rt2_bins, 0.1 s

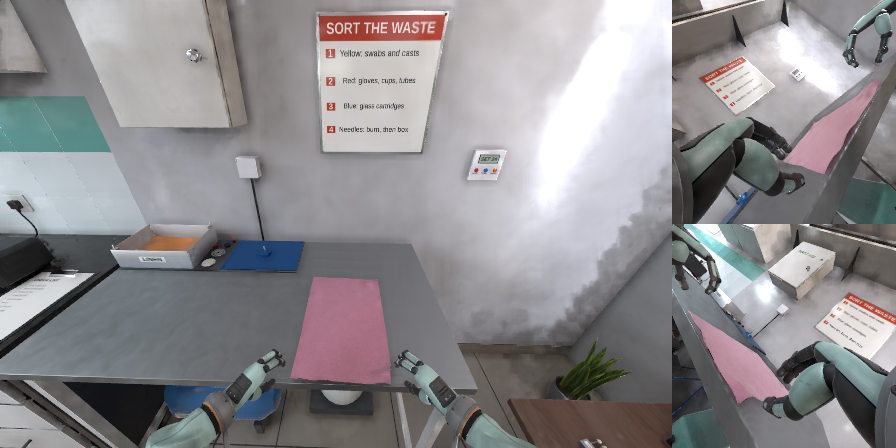R 380 -143 57, 56 35 -75, 64 39 66, 30, tips 13 18 104, 17 61 105, 3 61 105. L 379 147 51, 56 -35 -75, -64 39 -66, 30, tips 12 -18 104, 18 -60 105, 3 -60 105. Base. Head 1 27. Camera 106 2 598, 87 2 -50, 2 -100 0

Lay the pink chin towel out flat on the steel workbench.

0 129 127 128 128 128 128 160 128 128 128 128 128 128 128 128 128 128 128 128 128 128 128 161 128 128 128 128 128 128 128 128 128 128 128 128 128 128
